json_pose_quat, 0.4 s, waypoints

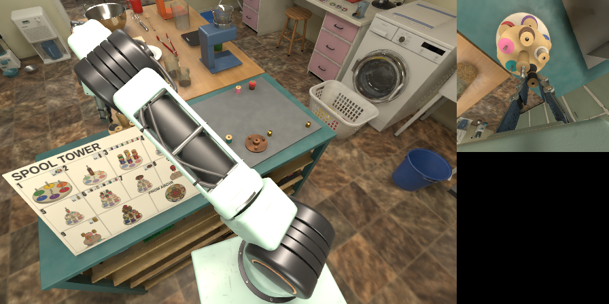R 639 365 166, 6 28 -96, -98 20 0, 23. Base. Head -18 54. Camera -11 113 696, 56 -18 -81, -30 -95 0
{"arm": {"position": [0.639, 0.365, 0.166], "rotation": [0.113, -0.625, 0.767, 0.094], "gripper": 0.023}, "base": [0.000, 0.000, 0.000], "head": [-0.306, 0.949]}

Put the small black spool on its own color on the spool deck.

{"arm": {"position": [0.640, 0.365, 0.151], "rotation": [0.113, -0.626, 0.766, 0.094], "gripper": 0.017}}
